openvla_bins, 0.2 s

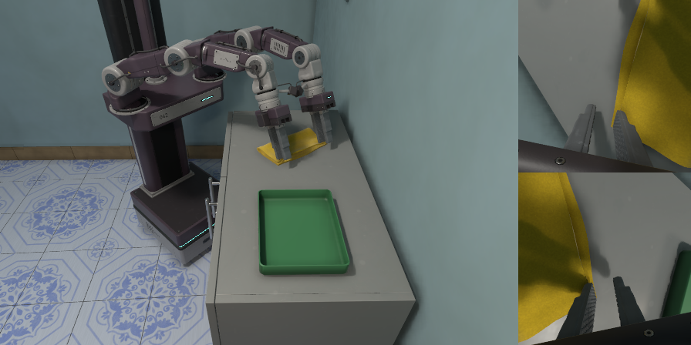R 72 -52 1011, 27 93 25, 51 8 -85, 26. L 211 -108 1092, 26 93 26, -51 -9 85, 26. Camera 1421, 0 -78 -62

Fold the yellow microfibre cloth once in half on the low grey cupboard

129 131 129 125 129 126 60 129 131 129 126 129 127 61
